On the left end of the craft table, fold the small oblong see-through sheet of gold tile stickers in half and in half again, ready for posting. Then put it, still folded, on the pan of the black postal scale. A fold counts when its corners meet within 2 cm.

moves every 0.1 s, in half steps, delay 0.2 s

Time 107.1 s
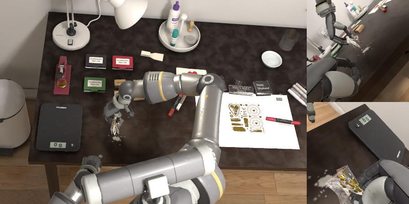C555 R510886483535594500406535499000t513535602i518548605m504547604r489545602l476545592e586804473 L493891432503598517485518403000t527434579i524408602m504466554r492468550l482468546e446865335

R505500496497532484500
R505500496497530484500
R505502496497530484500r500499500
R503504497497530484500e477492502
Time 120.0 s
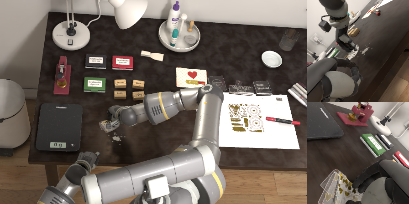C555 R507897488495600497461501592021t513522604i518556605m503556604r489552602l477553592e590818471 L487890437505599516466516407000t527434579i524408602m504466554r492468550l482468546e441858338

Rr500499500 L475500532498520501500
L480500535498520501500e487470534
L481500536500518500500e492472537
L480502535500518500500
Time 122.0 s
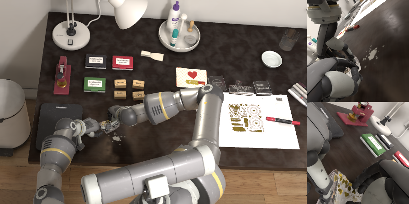C555 R507897488495600497461501592021t513521604i518555605m503556604r490551602l477552592e590818472 L489899472511599509422514439000t527434579i524408602m504466554r492468550l482468546e459844380

L498510501e498496501
Le500498500
Li500501501
hold
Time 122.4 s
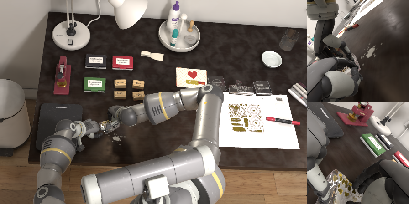C555 R507897488495600497461501592021t513521604i518555605m503556604r490551602l477552592e590818472 L489900472512599509422515439000t527434579i525407601m504466554r492468550l482468546e458843381

hold
R504504499499500498500
R504496499502498499500t500499501i500501501m500502501r500504500l500503500
R502486499503496501500t500497501i500505501m500504501r500509500l500508500 Li499502501
R498480501502490499500t500498500i500503500m500502500r500508500
R494478502501474497500t500496500i500505500m500505500r500508500l500509500e511480500
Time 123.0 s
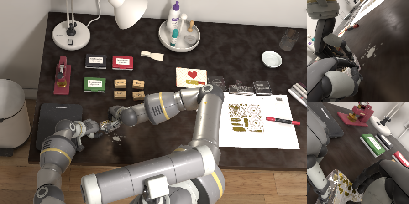C555 R507895488495600498460500591024t513521605i518557606m503557605r489554602l477556592e591817471 L489900472512599509422515439000t527434579i525406601m504466554r492468550l482468546e458843381

R491480505501460497500t500501500i500500499m500500499r500501500l500502500e515476499 L502506499499498503500i499503501
R487482507501446497500t500498500i500503500m500503500r500503500l500503500e516478497 L502506495499490503500i499504502
R486486507503434497500t500499500i500501500m500501500r500501500l500501500e510480499 L503508490499482503500
R485492505505430496500t500495500i500505500m500504500r500505500l500504500e501480502 L506508487500472500500
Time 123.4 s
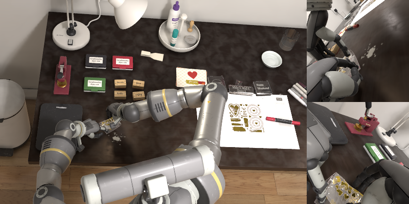C555 R506891489497600498440500580028t513519605i518560605m503560605r489560602l476562592e594813471 L490900472512599509423515438000t527434579i524407602m504466554r492468550l482468546e457843379

R485500505505430496500t500499500i500501500m500501500r500501500l500501500e489476504 L507510485500464500500
R487502507504438499500t500496500i500503500m500503500r500503500l500503500e479470507 L509508484498464501500i499504501e474500473
R491502505504450499500t500494500i500506500m500506500r500506500l501506500 L512508485498466501500i499505501e484510478
R491504505504456499500t500492500i500508500m500508500r500508500l500508500 L512510487500468500500e491516480
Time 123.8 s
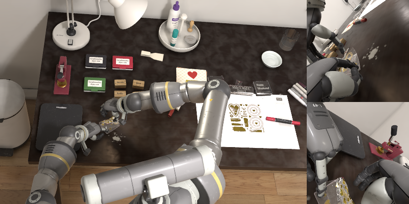C555 R502889490500600501406500534035t513516605i518563605m503563605r489564602l476565592e592807472 L491900469509599513441516421000t527434579i524406602m504466554r492468550l482468546e451843373

R491502503504456499500t500499500i500501500m500501500r500501500l500501500e488506502 L512508487500466500500i500505502
R494502502504456499500t500498500i500502500m500502500r500502500l500501500e500530500 L516508486498462501500i500506502
R496506501502456499500t500497500i500503500m500503500r500503500l500503500 L519508487498458501500
R496504501503464501500t500496500 L518508490500458500500
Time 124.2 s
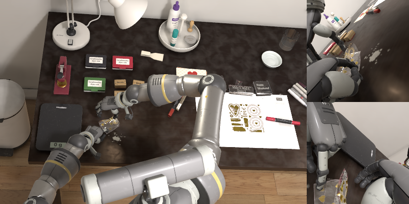C555 R501890491500600503400500506045t513510605i518568605m503568605r489569602l477570592e589808473 L494901467507599515461517410000t527434579i523406601m504466554r492468550l482468546e449848369

R498502501503474501500 L516508490501460502500i501506502
R502502499500486500500 L511506494499474503500
R500502500500496500500l500501500 L503506497498490501500i500507503
hold
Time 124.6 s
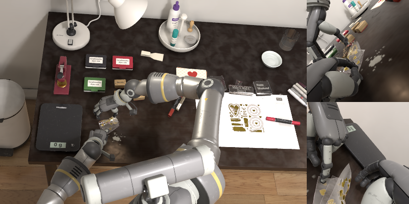C555 R500890491499600505402500482052t513507605i518572605m503572605r489572602l476574592e588811473 L498901465503598518488518402000t527434579i524407601m504466554r492468550l482468546e455857366

hold
R504494499502496499500
R509488497504492501500
R513492495504488501500
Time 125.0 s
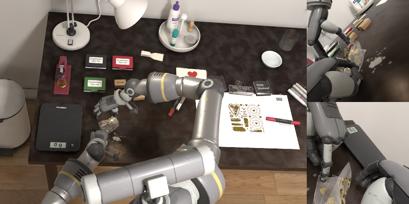C555 R500890491499600505402500481052t513507605i518572605m503572605r489572602l476575592e589811473 L498900465502598518490519402000t527434579i524408602m504466554r492468550l482468546e455857365

R515500495504484501500
R513510493503482501500
R511516496503482503500
R509520497504484501500
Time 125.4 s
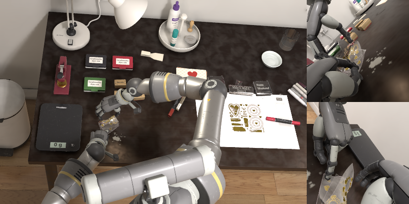C555 R503889490497600509404500470052t513507605i518572605m503572605r489572602l476575592e592812472 L498900465502598518490519402000t527434579i524408602m504466554r492468550l482468546e455857365

R508522497504486501500
R508522497505488502500 L497508499
R508522497505490502500
R505518496502494499500
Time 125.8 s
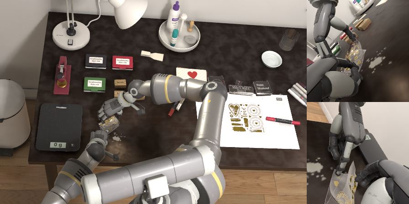C555 R505893489495599511409500459052t513507605i518572605m503572605r489572602l476575592e592815471 L498900465502598518490519402000t527434579i524408602m504466554r492468550l482468546e455857365

R501514497501498496500
R501512497502500495500 Li499506501
R502510499
R502506499501500497500
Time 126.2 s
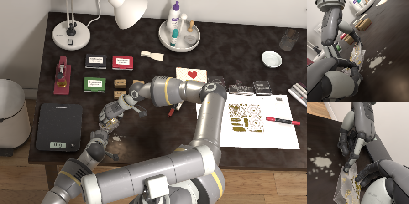C555 R506896488495599513410502456053t513507605i518572605m503572605r489572602l476575592e591815471 L498900465502598519490519402000t527434579i525408602m504466554r492468550l482468546e455857365

Rm501500501
hold
R500506500499500498500i500499500
Rm501500500 Li499505502
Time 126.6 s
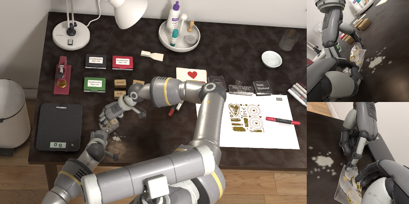C555 R506897488496599514410503456053t513507605i518573605m503572606r489572602l476575592e591815471 L498901465502598518490519402000t527434579i524408601m504466554r492468550l482468546e455857365

hold
L499502498
L499496496i499506503
L499490492
L499486485i499504502
Rm501501500 L497484480i500499500
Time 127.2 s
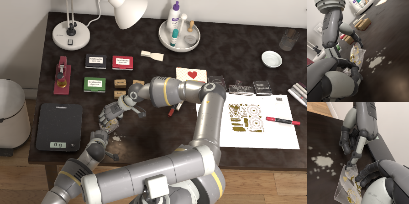C555 R506897488496599514410503456053t513507605i518572605m504572605r489572602l476575592e591815472 L498900464502598518490518402000t527434579i524411603m504466554r492468550l482468546e454857365

L497482473i501495498
Ri500499501 L495480468
L492482467i501496498
L490484465
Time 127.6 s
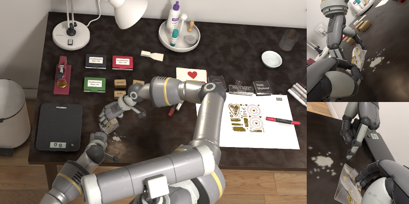C555 R506897488496599514410503456053t513507605i518572605m504572605r489572602l476575592e591815472 L497896459502598517490517402000t527434579i524410603m504466554r492468550l482468546e451857361

L490486465
Ri500499500m499500500 L493492479e484492484
hold
hold
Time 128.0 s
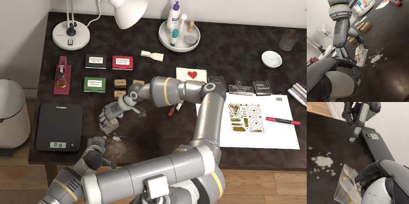C555 R506897488496599514410503456053t513507605i517572606m504573605r489572602l476575592e591815472 L495892451502598517490518402000t527434579i524407602m504466554r492468550l482468546e446856356

hold
L500500500
hold
Ri501499500 L502502512
L509506533
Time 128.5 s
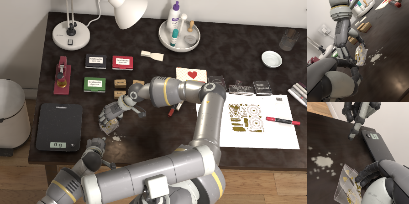C555 R506897488496599514410503456053t513507605i517572606m503573605r489572602l476575592e591815471 L495892451502598517490517402000t527434579i524407602m504466554r492468550l482468546e446856356

Ri501500499 L512508547
L511512549
L506516542
L506518534
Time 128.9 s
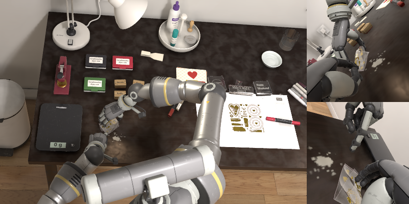C555 R506897488496599514410503456053t513507605i518572605m503573605r489572602l476575592e591815472 L498894461502599517490517402000t527434579i524407602m504466554r492468550l482468546e451856363

Rm500499500 L504520524
Ri500499501 L502522512
L499522504
R502504499 L499518503
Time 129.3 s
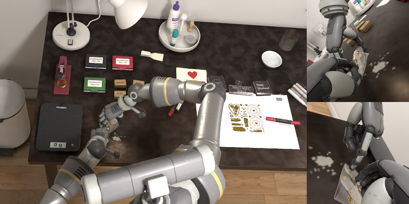C555 R506897488496599514410503456053t513507605i518572605m503572605r489572602l476575592e591815471 L498899465502599517490517402000t527434579i524407602m504466554r492468550l482468546e455856367

L501514502
L500510500
L499510498
Li499502501
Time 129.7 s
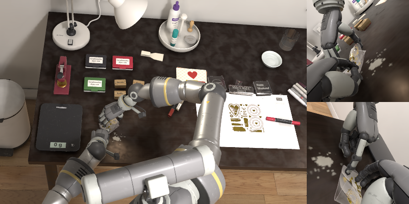C555 R506897488496599514410503456053t513507605i517572605m503572605r489572602l476575592e591815471 L498901466502598518490518402000t527434579i525406601m504466554r492468550l482468546e456857366

L498508501
hold
Li500503501
R503502501
R503496501
R498488501499502498500t500499500i501501500m500501500r500501500e499486503 Li499503502
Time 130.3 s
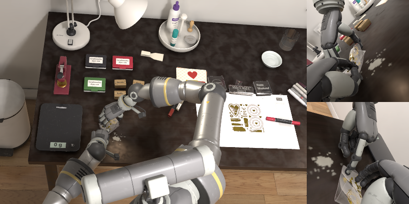C555 R506896488496599514410503456053t513507605i517572605m503572605r489572602l476575592e591815471 L498901466502598519490519402000t527434579i525407601m504466554r492468550l482468546e456858366

R496476499499506498500 Li499504502
R490468501498512501500t500497500i500503500m501503500r500502500l500502499
R489468504496522501500t500498500m500502500r500502500
R489474504494526500500 Li499506502
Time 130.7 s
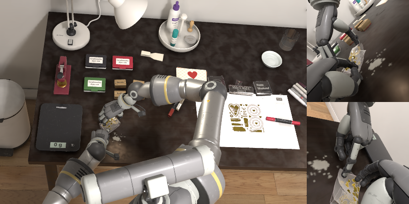C555 R505891488498599513407503463056t513505605i518574605m504574605r489574602l477575592e592812472 L499901466502598519490519402000t527434579i524406601m504466554r492468550l482468546e456858366

R488484502496524499500
R490492501496520499500 Li499506502
R490494501496518501500
R491498503496518501500 Li499507502
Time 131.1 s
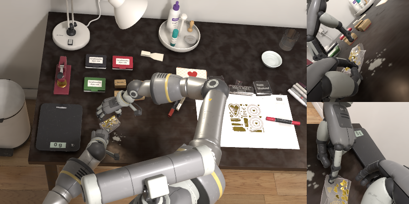C555 R503888489500600510402502478057t513504605i518575605m503575605r489575602l477574592e592810472 L498901466502598519490519402000t527434579i524406601m504466554r492468550l482468546e456858366

R492498503496520501500
R492500503496520501500e492488503
R494502502496518499500
R492500501496518501500 Li499507503
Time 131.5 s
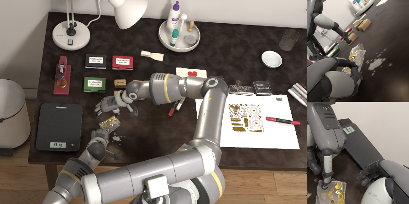C555 R501887489500600507400501493057t513504605i518575605m503575605r489575602l477574592e591808472 L499901466502598519490519402000t527434579i524407601m504466554r492468550l482468546e456858366

R496502499498520501500
R496502501498520501500 Li499508503
R496504501496518501500
R498504501496514501500
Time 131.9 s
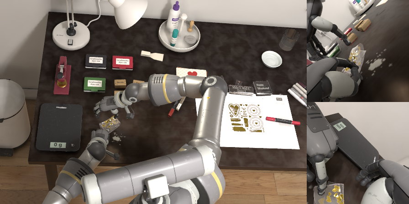C555 R500887489500600505400500508057t513504605i518575605m503575605r489575602l477574592e590807472 L499901466502598519490519402000t527434579i524407602m504466554r492468550l482468546e456858366

hold
hold
Li499508502
hold
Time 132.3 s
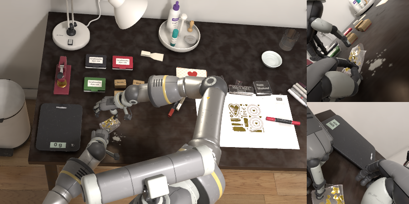C555 R500888489500600503401500514057t513504605i518575605m503575605r489575602l477574592e590807472 L499901466502598519490519402000t527434579i524408602m504466554r492468550l482468546e456858366

hold
R504510499504506501500
R505518496507510502500
R505522496504506501500
R505524496 Li499508503
R503526497e494506500
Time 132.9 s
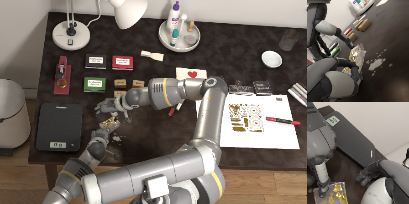C555 R501891488500600507402499518057t513504605i518575605m503575605r489575602l477574592e591809472 L499901466502598519490519402000t527434579i524408602m504466554r492468550l482468546e456858366

R501528497e490506501
R500526500
R501522502t500501500i500499500m500499500r500499500l500502499 Li499507502
R502512499501496502500t500504500i500498500r500496500l500499500
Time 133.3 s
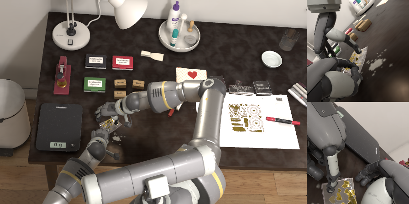C555 R501896488500600507402499518057t512504605i518575605m503575605r489575602l477574592e589811472 L499900466502598519490519402000t527434579i524408602m504466554r492468550l482468546e456858366

R505508496501490502500t500501500i500499500r500499500l500501500
R506508498500488500500t501502500m500499500r500498500l499500499 Li499506502
R504508499500488500500t501505500i500498500m500498500r500495500l499498499
R504508499501488502500t501500500i500501500m500499500r500499500l500501499e502502499
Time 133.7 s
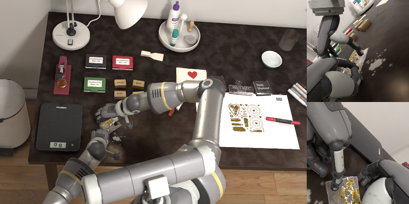C555 R501897487499600507401498511055t512506604i518573605m503573605r489572602l477572592e589810473 L499900466502598519490519402000t527434579i524408602m504466554r492468550l482468546e456858366

R504506499501486502500t501505500i500498500m500498500r500497500l500499500e504506499
R504508499498488501500t500501500i500499500r500502500l500502500
R502508499498492501500t500504500r500499500l500499500
R502506499501496502500t500506500i500498500m500499500r500497500l500497500
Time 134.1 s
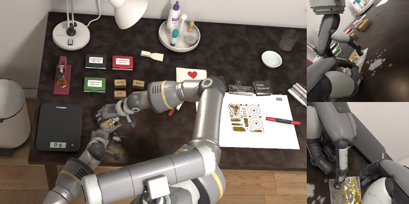C555 R502897486498600507400498503052t513507604i518572605m503571605r489570602l477572592e589810473 L499900466502598519490519402000t527434579i524408602m504466554r492468550l482468546e456858366

Rm500499500l500496500
Rt500504500r500497500 Li500506502
Rm500499500r500498500l500498500
hold
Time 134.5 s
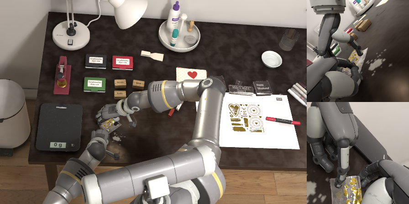C555 R502897486498600507400498501049t512509604i518571605m503570605r489566602l477567592e589809473 L499900466502598519490519402000t527434579i524408602m504466554r492468550l482468546e456858366

R501506502498506507500t500502500r500501500l500501500
R501504504499510515500t501500500i500501500m500501500r500504500l500504500
R503500501498506524500t501497500i500502500m500503500r500507500l500507500e533522491
R503500501498502530500t501499501i500501500m500502500r500505500l500504500e536524487
R504502501499498528500t501497501i500502500m500503500r500504500l501502500e539536484
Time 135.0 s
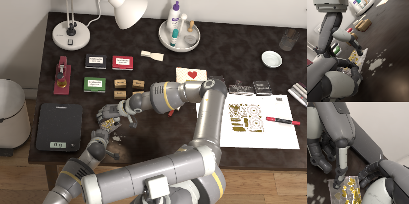C555 R502896487488599507401488506052t511507604i518572605m503571605r489570602l477572592e593812471 L498900466502598519490519402000t527434579i524408602m504466554r492468550l482468546e456858366

R506504500499496522500t502498501
R504506501498496518500r500502500l500501500
R504506501497496516500l500502500 Li500506502
R506506498498490513500t500502500i500497500m500496500r500496500l499498500
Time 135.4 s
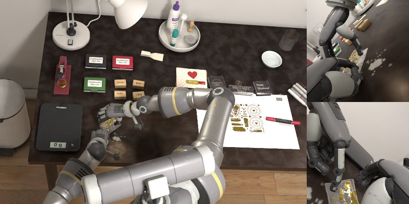C555 R502894487470595505405470504055t513506605i518573605m503574605r489574602l477574592e601820468 L498900466502598519490519402000t527434579i524408602m504466554r492468550l482468546e456858366

R503508497498484513500t500499500i499500500m500499500r500495500l500496500
R501508496496482506500t499501500i500499500m500499500r500494500l500496500
R499512496495484491500t499500500i500499500m500499500r500499500l500503499
R493514498496488478500i500499500m500499500r500499500l499502498
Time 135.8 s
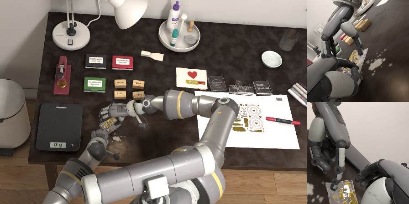C555 R503894486465594500406465496051t513509605i517572606m503572605r489569602l478569593e605827464 L499900466502598519490519402000t527434579i524408602m504466554r492468550l482468546e456858366

R492516496500494470500t500502500i500499500m500498500r500498500l499500498e463474522
R493516498502500470500t500499500i500498500m500498500r500501500l499503499e462472520
R496516499502502470500t500502500i500499500m500499500r500498500l500500499e464480517
R496516499503502471500t500503500i500498500m500499500r500497500l500497500
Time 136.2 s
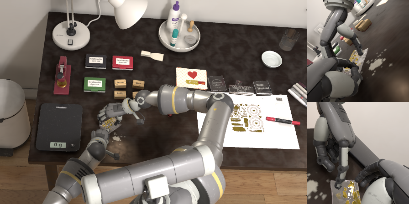C555 R502896486485599498402485492048t512510605i517571605m503570605r489568602l477570592e598822468 L498900466502598519490519402000t527434579i524408602m504466554r492468550l482468546e456858366

R496518499501500474500
R498516501502500480500
Rt501502500m500499500r500499500l500499500
Rr500499500l500499500
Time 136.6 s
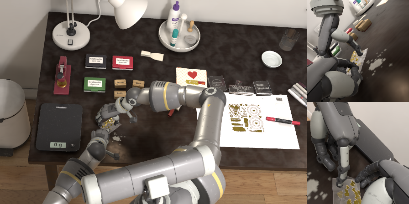C555 R502897486503600500400503492046t512511605i518570605m503569605r489565602l477567592e591820471 L498900466502598519490519402000t527434579i524408602m504466554r492468550l482468546e456858366

R504516501499500496500m500499500r500498500l500498500
Ri500499500
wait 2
R504514501
hold
